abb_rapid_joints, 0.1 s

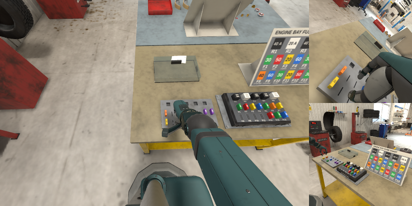R joints -90 -2 132 14 0, 46 436 101, 0 0 -100, 0 100 0, 19, tips 16 23 124, 15 71 125, 6 43 74. Torso joints 480. Base. Head 88 62. Camera -59 237 613, 2 47 -88, 100 -3 0
MoveAbsJ [-89.8,-2.4,131.5,13.6,-0.3], vmax, fine, tool0;
g_MoveTo 19.3;
Set_thumb [15.5,22.8,124.2];
Set_index [14.9,71.2,125.4];
Set_middle [6.4,43.0,73.8];
Set_torso [480.0];
Set_base [0.0,0.0,0.0];
Set_head [88.0,62.0];

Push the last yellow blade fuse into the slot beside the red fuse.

g_MoveTo 19.7;
Set_thumb [15.7,23.2,124.2];
Set_index [14.8,70.8,125.3];
Set_middle [6.3,43.8,73.5];
Set_base [-26.9,0.0,0.0];
